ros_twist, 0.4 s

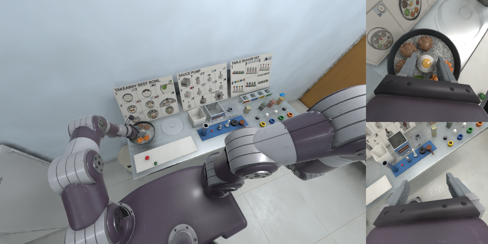R 103 -492 301, 58 -32 -75, -48 -88 1, 94. L 558 56 76, 28 -54 -79, -89 -45 0, 51. Base. Camera 8 -29 884, 52 -22 -83, -38 -92 0

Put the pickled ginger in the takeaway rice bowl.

right_twist: {linear: {x: 0.000, y: 0.000, z: 0.000}, angular: {x: 0.00, y: 0.00, z: 0.00}}
right_gripper: {position: 0.094}
left_twist: {linear: {x: -0.118, y: 0.013, z: 0.060}, angular: {x: -0.02, y: 0.00, z: 0.01}}
left_gripper: {position: 0.051}
cmd_vel: {linear: {x: 0.000, y: 0.000}, angular: {z: 0.000}}
